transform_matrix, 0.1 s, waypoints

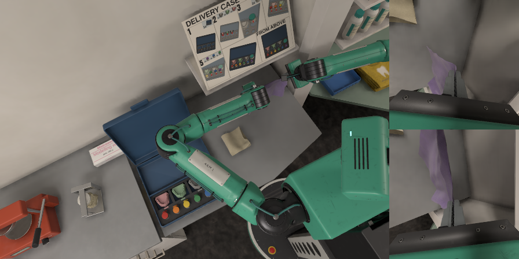R 565 -143 243, 52 14 -84, 85 -1 53, 3. L 567 37 241, 52 -14 -84, 85 -1 53, 2. Base. Camera 56 383 1365, 39 -5 -92, -43 -89 -14
right matrix: -0.067 0.850 0.523 0.565 0.991 -0.006 0.137 -0.143 0.120 0.527 -0.841 0.243; gripper: 0.003
left matrix: 0.081 0.850 0.520 0.567 0.990 -0.007 -0.143 0.037 -0.118 0.526 -0.842 0.241; gripper: 0.002
base: 0.000 0.000 0.000

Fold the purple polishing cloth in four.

right matrix: -0.067 0.850 0.523 0.565 0.991 -0.006 0.137 -0.143 0.119 0.528 -0.841 0.243; gripper: 0.002
left matrix: 0.081 0.850 0.520 0.566 0.990 -0.008 -0.141 0.038 -0.116 0.526 -0.842 0.241; gripper: 0.001
base: 0.000 -0.001 0.000
